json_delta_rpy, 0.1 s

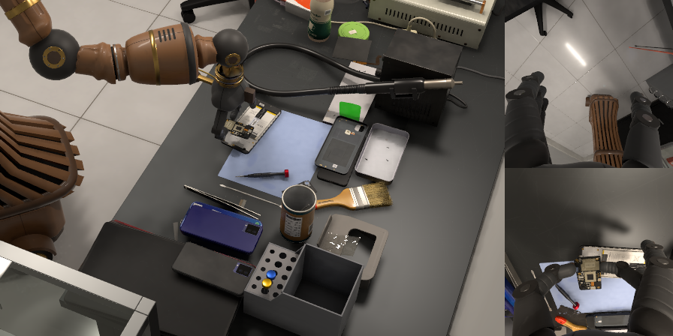R 505 -532 47, 0 0 -100, 71 71 0, 32, tips 0 -27 129, 23 82 143, 0 22 131, -23 83 142. L 699 237 192, 0 0 -100, 0 -100 0, 126, tips 0 76 145, 23 -74 147, 0 -74 147, -23 -74 147. Camera 52 -1708 1438, 25 58 -77, 93 -37 2

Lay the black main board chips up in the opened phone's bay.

{"right": {"position": {"x": 1.5, "y": -0.9, "z": -1.0}, "rotation": {"roll": 0.0, "pitch": 0.1, "yaw": -1.9}, "grip": 0.14}}
